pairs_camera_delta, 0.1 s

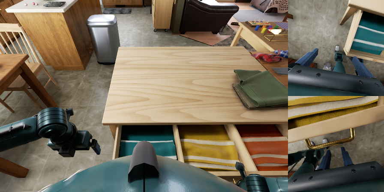R 350 419 575, 0 67 75, 100 -1 0, 33. L -227 201 504, 0 65 76, 100 0 0, 110. Base. Head 0 48. Camera 1421, 0 -67 -74

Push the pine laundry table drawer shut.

R: position x=+0 y=-4 z=+2 | L: position x=+0 y=+0 z=+0 | base forward=+0 left=+0 turn_left=+0.0 | head pan=+0.1 tilt=+0.0
